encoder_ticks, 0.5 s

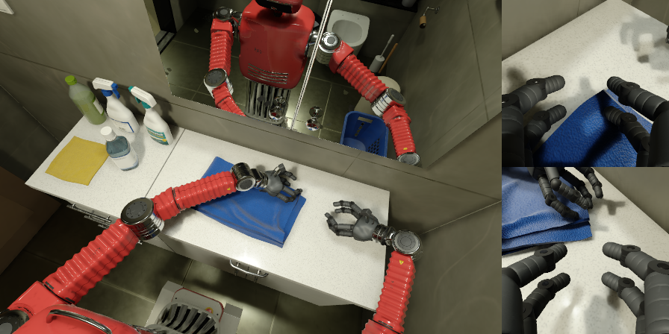R joints 78 62 -55 59 -52 81 -162, 642 -426 81, 34 78 -53, 91 -41 0, 35, tips 18 -26 147, 18 26 147, -18 26 147, -18 -25 147. L joints 89 -12 -76 40 -91 39 -98, 712 -271 42, 37 -75 -55, -82 -55 19, 42, tips 18 29 147, 18 -29 147, -18 -29 147, -18 29 147. Torso joints 315. Camera 257 -206 922, 48 11 -87, 32 -95 5
2935,2749,1428,2723,1456,2969,199,35,18,-26,147,18,26,147,-18,26,147,-18,-25,147,3062,1912,1186,2507,1016,2488,936,42,18,29,147,18,-29,147,-18,-29,147,-18,29,147,315

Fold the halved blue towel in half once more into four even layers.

2935,2749,1428,2723,1456,2969,199,35,18,-26,147,18,25,147,-18,26,147,-18,-26,147,3063,1917,1176,2524,1004,2481,955,26,18,19,144,18,-15,143,-18,-14,143,-18,15,143,315
